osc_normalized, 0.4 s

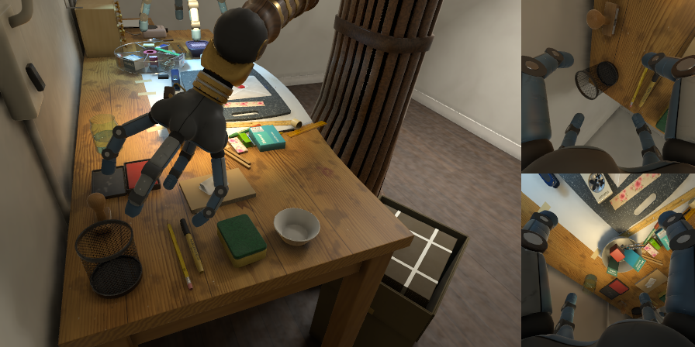R 583 74 277, 0 0 -100, 0 100 0, 195, tips 0 -110 179, 109 0 179, 0 109 179, -109 0 179. L 744 558 127, 57 17 -80, -38 -81 -44, 146, tips 0 83 179, 84 0 179, 0 -83 179, -83 0 179. Camera 754 1012 489, -32 -74 -60, -93 36 5

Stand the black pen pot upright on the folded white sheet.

[0.000, 0.000, 0.000, 0.000, 0.000, 0.000, -1.00, 0.000, 0.000, 0.000, 0.000, 0.000, 0.000, 0.000, 0.000, 0.000, 0.000, 0.000, 0.000, 0.138, 0.131, 0.016, 0.020, -0.173, 0.184, -0.36, 0.000, -0.032, 0.000, -0.034, 0.000, 0.000, 0.000, 0.031, 0.000, 0.037, 0.000, 0.000]
